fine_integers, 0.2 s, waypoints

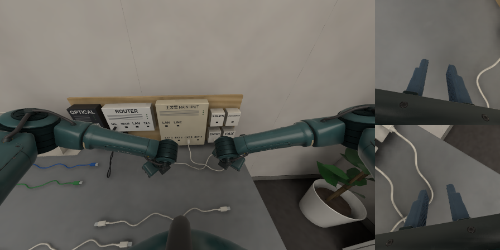R 453 -207 869, 38 -36 -85, -70 -72 0, 31. L 443 123 870, 36 38 -85, 72 -69 0, 31. Base. Camera 116 -4 1332, 80 -4 -60, -5 -100 0
45278,-20736,86920,26345,-10667,7478,3052,44253,12268,86975,-26056,-11189,-7324,3052,0,0,0

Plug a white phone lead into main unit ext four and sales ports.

42519,-19295,86519,25286,-12357,7168,3052,41460,14870,86567,-24826,-13050,-6927,3052,21,-4,1
